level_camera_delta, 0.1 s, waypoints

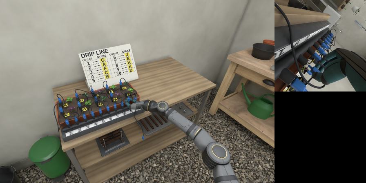R -48 595 656, -51 11 85, -86 1 -51, 8, tips 14 29 104, 18 49 105, 4 50 105. Base. Camera 1544, 0 63 78, 100 0 0

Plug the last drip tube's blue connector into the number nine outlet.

R502505500500500500492t501514495i499492497m499496498 B500500500
